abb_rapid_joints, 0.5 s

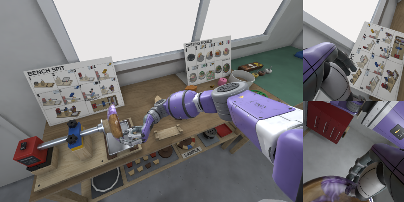R joints 73 34 -105 67 -4 81 -35, 377 -15 138, 16 99 -2, -98 16 6, 8, tips 15 34 125, 24 57 125, 7 57 125, -10 40 66. L joints 49 69 -19 108 77 -57 -22, 516 329 342, 41 8 -91, -70 66 -26, 53, tips 15 -13 124, 21 -81 126, 4 -81 125, -12 -81 122. Torso joints 518. Base. Head -22 45. Camera 104 -30 595, 65 -26 -71, -37 -93 0
T_ROB_R: MoveAbsJ [73.4,34.4,-104.9,66.7,-4.2,81.1,-35.0], vmax, fine, tool0;
T_ROB_R: g_MoveTo 7.9;
T_ROB_R: Set_thumb [15.2,34.3,124.7];
T_ROB_R: Set_index [23.7,57.2,125.5];
T_ROB_R: Set_middle [6.6,57.2,125.2];
T_ROB_R: Set_ring [-10.3,40.1,65.7];
T_ROB_L: MoveAbsJ [48.6,69.0,-18.6,107.5,77.3,-57.5,-22.2], vmax, fine, tool0;
T_ROB_L: g_MoveTo 53.1;
T_ROB_L: Set_thumb [15.0,-12.7,124.3];
T_ROB_L: Set_index [21.4,-80.7,125.6];
T_ROB_L: Set_middle [4.0,-80.9,125.0];
T_ROB_L: Set_ring [-12.2,-81.1,122.1];
Set_torso [517.5];
Set_base [0.0,0.0,0.0];
Set_head [-21.6,45.4];

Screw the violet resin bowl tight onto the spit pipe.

T_ROB_R: MoveAbsJ [74.2,30.8,-106.2,60.1,20.6,89.9,10.8], vmax, fine, tool0;
T_ROB_R: g_MoveTo 0.0;
T_ROB_R: Set_thumb [17.2,53.3,117.7];
T_ROB_R: Set_index [22.7,51.2,122.5];
T_ROB_R: Set_middle [5.6,48.2,121.2];
T_ROB_R: Set_ring [-10.3,40.2,61.0];
T_ROB_L: MoveAbsJ [48.5,68.9,-18.7,107.4,77.3,-57.4,-22.3], vmax, fine, tool0;
T_ROB_L: g_MoveTo 53.4;
T_ROB_L: Set_thumb [14.6,-13.2,124.3];
T_ROB_L: Set_index [21.4,-80.2,125.5];
T_ROB_L: Set_middle [4.0,-81.2,125.0];
T_ROB_L: Set_ring [-12.2,-80.9,122.1];
